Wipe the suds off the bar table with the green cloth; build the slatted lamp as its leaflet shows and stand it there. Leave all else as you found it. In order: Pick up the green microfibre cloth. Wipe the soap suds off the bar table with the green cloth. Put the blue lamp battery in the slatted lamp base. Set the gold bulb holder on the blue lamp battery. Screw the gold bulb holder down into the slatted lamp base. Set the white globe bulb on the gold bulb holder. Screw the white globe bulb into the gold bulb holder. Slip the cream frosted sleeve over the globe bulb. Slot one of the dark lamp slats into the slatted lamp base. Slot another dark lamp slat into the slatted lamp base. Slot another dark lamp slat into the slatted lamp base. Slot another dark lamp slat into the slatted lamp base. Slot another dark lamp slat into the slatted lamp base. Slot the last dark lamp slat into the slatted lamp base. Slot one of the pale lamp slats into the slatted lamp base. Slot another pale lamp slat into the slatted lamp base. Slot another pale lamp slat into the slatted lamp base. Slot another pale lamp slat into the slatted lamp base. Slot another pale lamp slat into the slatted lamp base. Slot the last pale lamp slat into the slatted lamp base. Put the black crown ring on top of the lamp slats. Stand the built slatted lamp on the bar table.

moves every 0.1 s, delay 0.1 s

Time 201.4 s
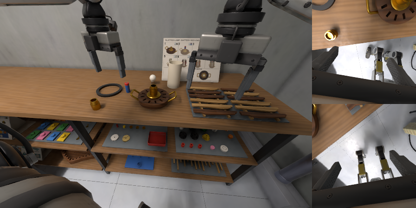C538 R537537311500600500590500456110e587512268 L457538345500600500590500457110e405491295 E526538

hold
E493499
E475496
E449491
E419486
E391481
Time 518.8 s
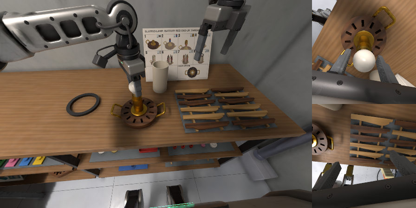C548 R547540343500600500591500542110e597507296 L479566328499600500433500574058e416517295 E495548

L500500500500448500500
L500500500500449500500
L500500500500449500500
L500500500501448500500
L500500500501448500500
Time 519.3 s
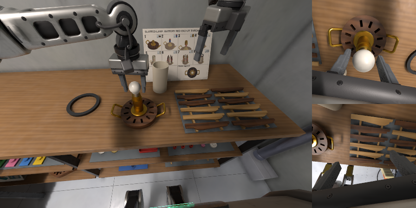C548 R547540343500600500591500542110e597507295 L479567327500600500401500486058e416514294 E495548

L500500500500448500500
L500500500500448500500e501492498
L500500500500448500500
L500499500500449500500
L500499500500449500500
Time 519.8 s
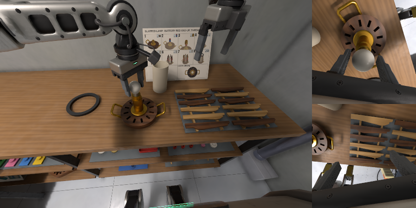C548 R547540343500600500591500542110e597507296 L479566327499600500447500415058e416511293 E495548

L500500500500455500500
L500500500500474500500
hold
L500500500500499500500
hold
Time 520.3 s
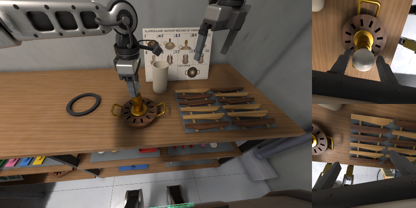C548 R547540343500600500591500542110e597507295 L479566327500600500497500400058e416509293 E495548

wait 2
L500500500500500500496
hold
L499500500500500500496
hold
L500500500500500500496
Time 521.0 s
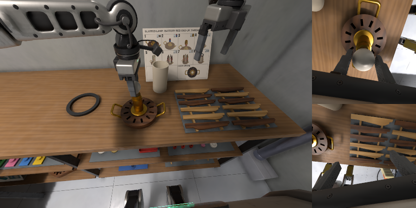C548 R547540343500600500591500542110e597507295 L479566327500600500497500400050e416509293 E495548

hold
L500500500500500500496
hold
L500500499500500500496
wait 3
L500501499500509500500
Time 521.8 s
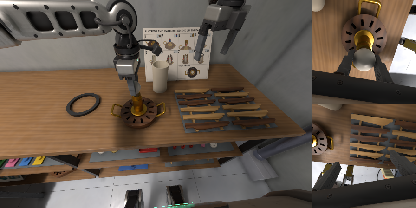C548 R547540343500600500591500542110e597507295 L479566327500600500497500400043e416509293 E495548

L500501499500526500500
L500502499500538500500
L500502499500541500500
L500502498499541500500
L500502498499541500500
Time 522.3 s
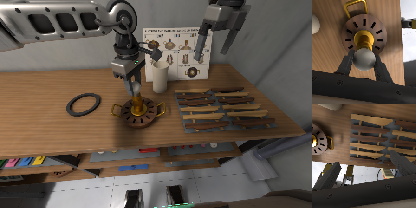C548 R547540343500600500591500542110e597507295 L479566328500600500445500417043e416511294 E495548

L500502498499542500500
L500502498500542500500
L500502498500542500500
L499502498499542501500
L499502498499542501500
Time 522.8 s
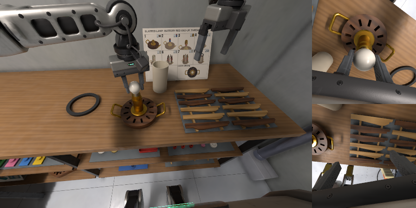C548 R547540343500600500591500542110e597507295 L479566328500600501402500479043e415514294 E495548

L499502498499541501500
L499502498499541501500
L499502498499542501500
L499502498500542501500
L498502498500541501500
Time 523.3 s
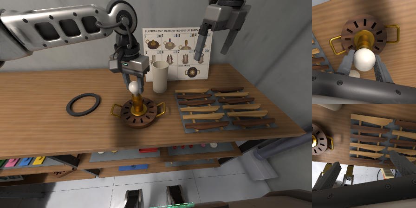C548 R547540343500600500591500542110e597507295 L480566328500600500415500553043e415517295 E495548

L498502498499541501500
L498502498499542501500
L498502498499542501500
L498502498499542501500
L498502499499541500500
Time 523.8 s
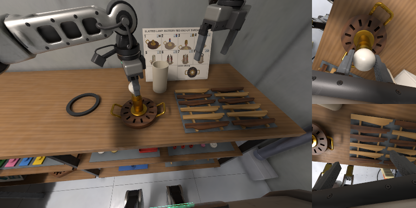C548 R547540343500600500591500542110e597507295 L480566328500600501469499595043e415518295 E495548

L498502499499541500500
L498502499500541501500
L498502499500542501500
L498502499499542501500
L498502499499541501500
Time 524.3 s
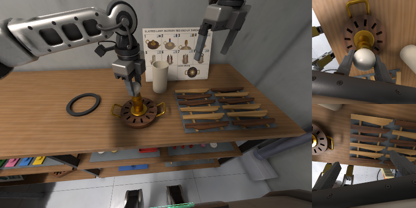C548 R547540343500600500591500542110e597507295 L480566328500600501544499590043e415520295 E495548

L498502499499541501500
L498502499499542501500
L498502500499542501500
L498502500499541501500
L498502500500541501500
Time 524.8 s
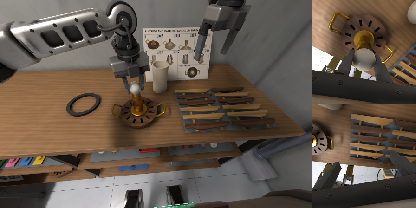C548 R547540343500600500591500542110e597507296 L480566327500600500596500527043e416522295 E495548

L499502500500541501500
L499502500500542501500
L499502500500542501500
L499502500500532501500
L499502500500516501500
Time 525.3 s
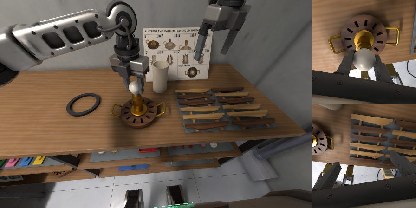C548 R547540343500600500591500542110e597507296 L480567327500600500591500459043e416523296 E495548

hold
hold
L499502500500500501515
hold
hold
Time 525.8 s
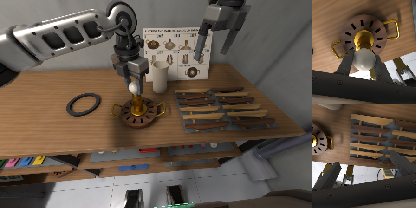C548 R547540343500600500591500542110e597507296 L479567327500600500585500447058e416523296 E495548

hold
hold
L501500499
L501499499500496500500
L501499499500478500500
L500500500500458500500
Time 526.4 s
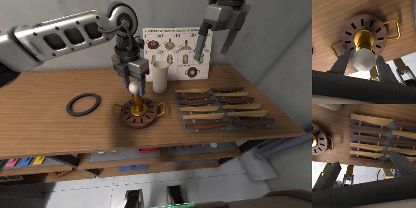C548 R547540343500600500591500542110e597507295 L480567327499600500586501449058e416523296 E495548

L500501500500448500500
L500500500500446500500
L500500500501446500500
L500500500501447500500
L499500500500447500500
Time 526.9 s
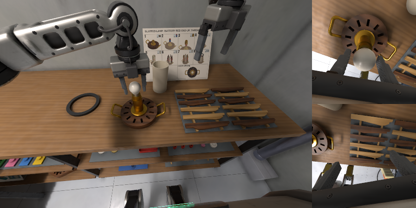C548 R547540343500600500591500542110e597507295 L480567327499600500593501536058e416522296 E495548

L500500500500446500500
L500500500501446500500e499494499
L500500500501447500500
L500500500500447500500
L500500500500446500500
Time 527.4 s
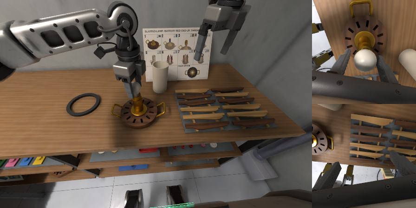C548 R547540343500600500591500542110e597507296 L480567327499600500519500598058e416521295 E495548

L500499500501446500500
L500499500501447500500
L500500501501447500500
L500501501500446500500
L500500500500446500500
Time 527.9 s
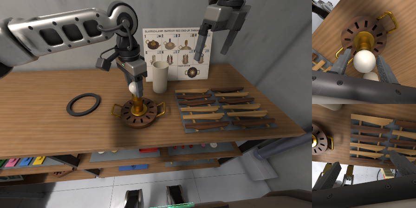C548 R547540343500600500591500542110e597507296 L479567327499600500428499569058e416519295 E495548

L500500499501447500500e500493499
L500500499501447500500
L500500500500446500500
L500500500500446500500
L501500500501447500500
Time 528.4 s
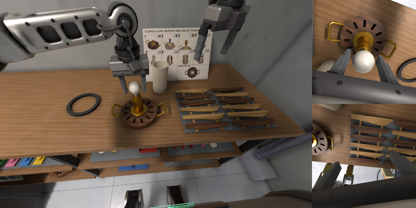C548 R547540343500600500591500542110e597507296 L479567327499600500403499475058e416517295 E495548

L500500500501447500500
L500500500500446500500
L500500500500446500500
L501500500500450500500
L500500500500469500500
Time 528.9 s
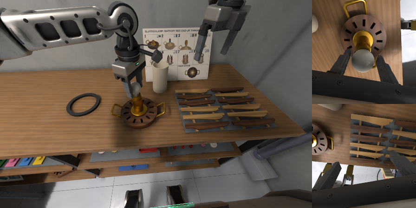C548 R547540343500600500591500542110e597507295 L480567327499600500478500402058e416514294 E495548

L500500500500489500500
hold
hold
L499500500
L498500501500500500496
hold
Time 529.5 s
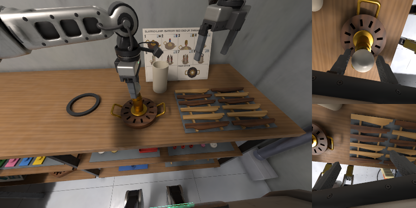C548 R547540343500600500591500542110e597507296 L479567327499600500497500400058e416514294 E495548

hold
L500500500500500500496
hold
L500500500500500500496
hold
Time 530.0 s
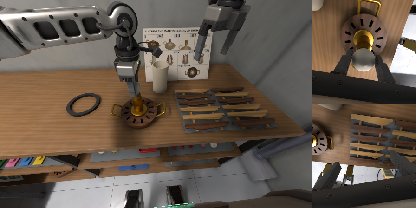C548 R547540343500600500591500542110e597507295 L479567327499600500497500400046e416514294 E495548

L500500500500501500496
hold
L500500499500500500496
hold
hold
hold
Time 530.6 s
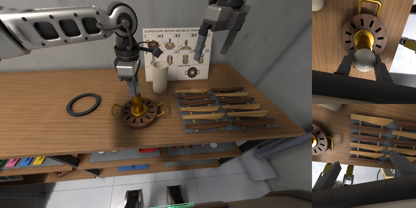C548 R547540343500600500591500542110e597507295 L479567327499600500496500400043e416514294 E495548

hold
L500500499500509500500
L500501499500525500500
L500502499500537500500
L500502499499541500500
L500503498499542500500
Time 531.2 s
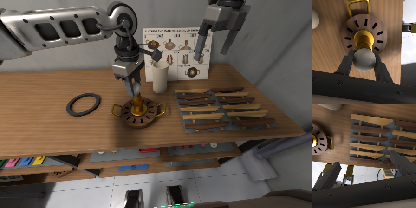C548 R547540343500600500591500542110e597507295 L479567328499600500452500413043e416516294 E495548

L500502498499542500500
L500502498499542500500
L499502498499542501500
L499502498499542501500
L499502497499542501500
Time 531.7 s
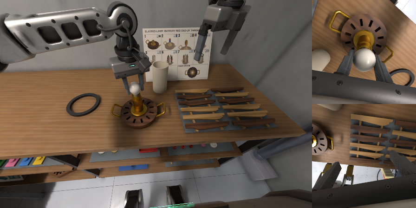C548 R547540343500600500591500542110e597507295 L479567328499600501407500464043e415517295 E495548

L499502497499541501500
L499503497499541501500
L499503498499542501500
L498502498499542501500
L498502498499542501500
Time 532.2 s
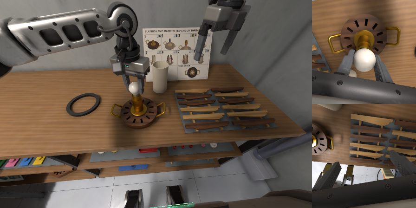C548 R547540343500600500591500542110e597507295 L479567328500600501408499539043e415519295 E495548

L498502498499542501500
L498502498499541501500
L498503498499541501500
L498502498499542501500
L497502498499542501500
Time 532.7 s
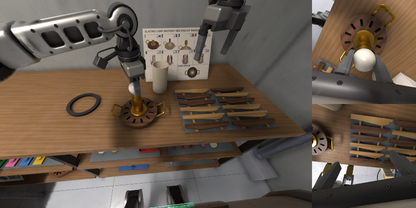C548 R547540343500600500591500542110e597507295 L480567328499600501461499592043e416521295 E495548

L497502499499541501500
L497503499499541501500
L498502499499542501500
L497502499499542501500
L497502499499541500500
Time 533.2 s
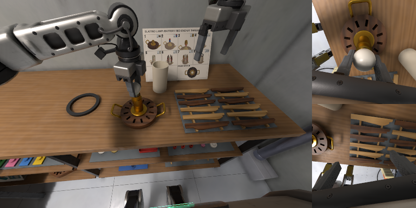C548 R547540343500600500591500542110e597507295 L480568328500600501544499590043e416522295 E495548

L497502499499541501500
L497503500499541501500
L497502500499541501500
L497502500499542501500
L498503500499542501500
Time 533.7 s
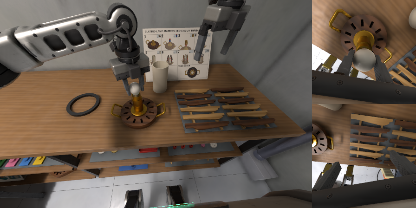C548 R547540343500600500591500542110e597507296 L480568327500600501591499542043e415523296 E495548

L498503500499541501500
L498502500499541501500
L498502500499541501500
L498502500500542501500
L499502500500533501500
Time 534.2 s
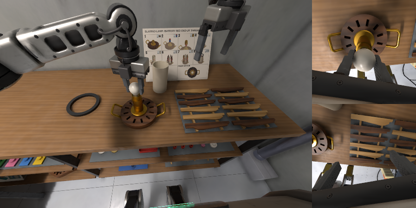C548 R547540343500600500591500542110e597507296 L480568327500600500591500459043e415525296 E495548

L499502500500516501500
hold
hold
L499502500500500501515
hold
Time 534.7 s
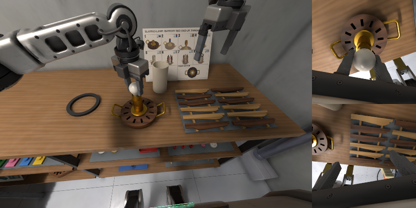C548 R547540343500600500591500542110e597507296 L480568327500600500585500447044e416525296 E495548

hold
hold
hold
hold
L501499500500496500500
L501499500500478500500
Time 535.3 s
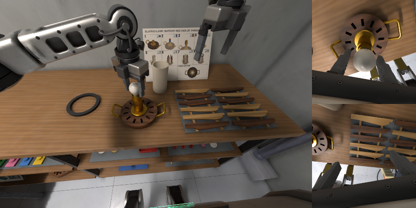C548 R547540343500600500591500542110e597507295 L479568327499600500585500447058e416525296 E495548

L500500500501458500500
L500500500501448500500
L500500500500446500500
L500500500500447500500
L500500500501447500500
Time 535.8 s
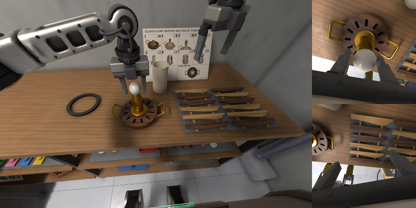C548 R547540343500600500591500542110e597507296 L480568327499600500596501527058e416524296 E495548

L500500500501446500500
L499500500500446500500
L500500500500447500500
L500500500501447500500
L501500500501446500500
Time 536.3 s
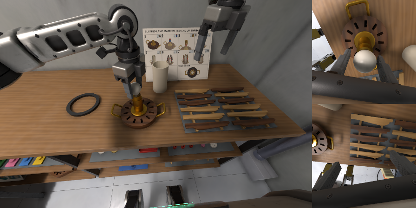C548 R547540343500600500591500542110e597507295 L480568327499600500529500596058e416524296 E495548

L500500500500446500500e499495499
L500500500500447500500
L500500500501447500500
L500500500501446500500
L500500500501446500500
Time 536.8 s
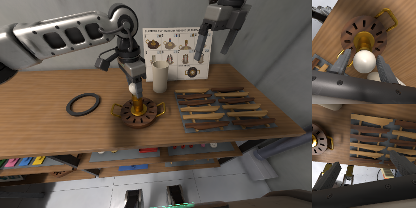C548 R547540343500600500591500542110e597507296 L479568327499600500427499569058e416522295 E495548

L500500500501446500500
L500500500500447500500
L500500500500447500500
L501500500501446500500
L500500500501446500500
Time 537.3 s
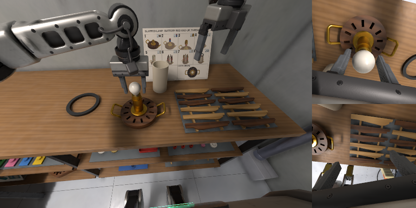C548 R547540343500600500591500542110e597507295 L479568327499600500401499485058e416521295 E495548

L500500500500447500500
L500500500500447500500
L500499500501446500500
L500500500501446500500e499493499
L500500500500450500500
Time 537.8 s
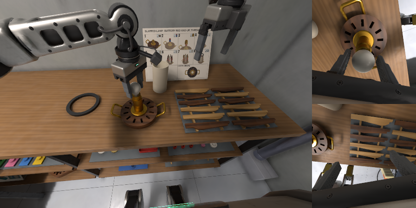C548 R547540343500600500591500542110e597507296 L479568327499600500460500408058e416519295 E495548

L500500500500469500500
hold
hold
L500500500500500500500
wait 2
L499500500
L498500499500500500496
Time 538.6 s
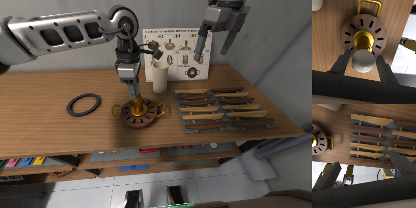C548 R547541343500600500591500542110e597507295 L480568327499600500497500400058e416518295 E495548

hold
hold
hold
hold
hold
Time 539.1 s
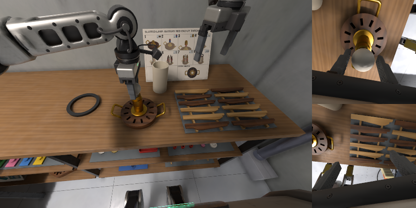C548 R547541343500600500591500542110e597507295 L479568327499600500497500400054e415518295 E495548

L500500500500500500496
hold
L500500500500500500496
hold
L500500499500501500496
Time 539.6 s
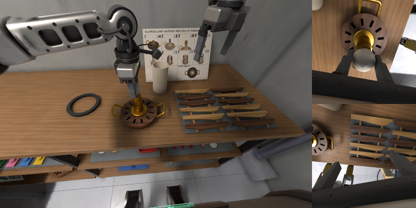C548 R547541343500600500591500542110e597507295 L479568327499600500497500400046e415518295 E495548

hold
L500501499500500500496
hold
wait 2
L500501498500509500500
L500501498499526500500
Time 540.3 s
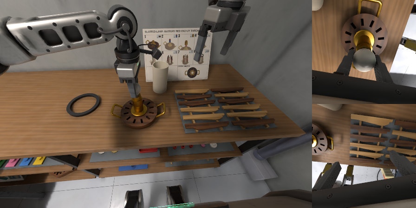C548 R547541343500600500591500542110e597507295 L479569327499600500495500400043e415518295 E495548

L500501498499537500500
L500502498499541500500
L500502498499542500500
L500502497499542501500
L500502497499542501500
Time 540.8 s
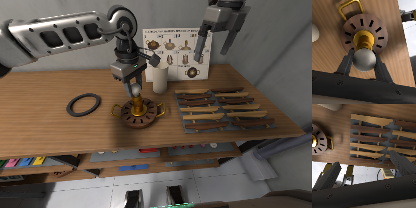C548 R547541343500600500591500542110e597507295 L479569328500600501438500421043e415520295 E495548

L499503497499542501500
L499503497498542501500
L499502497498541501500
L499502497499541501500
L499503497499542501500
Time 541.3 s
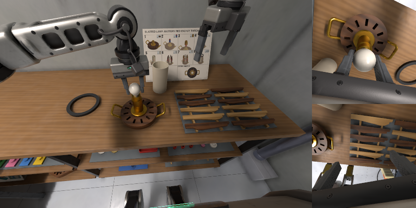C548 R547541343500600500591500542110e597507295 L479569328500600501401500486043e415521295 E495548

L498503497499542501500
L498502497499542501500
L498502498499542501500
L498503498499541501500
L498503498499541501500
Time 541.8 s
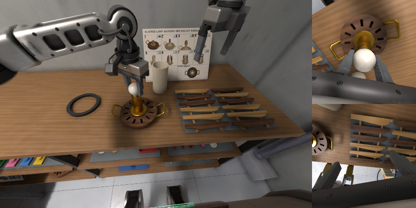C548 R547541343500600500591500542110e597507295 L479569328499600500424499565043e415523295 E495548

L498502498499542501500
L498502498499542500500
L498502498499541500500
L498502499499541500500
L497502500499541501500
